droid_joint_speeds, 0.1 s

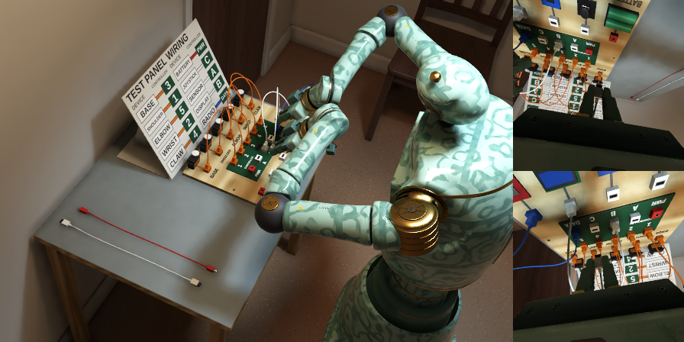R joints 109 43 -115 121 66 -80 117, 553 -178 131, 60 -1 -80, 1 100 -1, 15. L joints 84 13 -79 117 91 -140 143, 501 5 193, 62 2 -79, -1 100 2, 15. Torso joints 228. Base. Camera 176 1117 1433, 21 -62 -76, -91 -41 9

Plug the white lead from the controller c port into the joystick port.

[-0.37, -0.12, -0.10, -0.33, -0.48, 0.26, 0.04, 1.00, -0.09, -0.02, -0.03, -0.06, -0.05, 0.07, -0.03, 1.00, 0.001, 0.000, 0.000, 0.00]
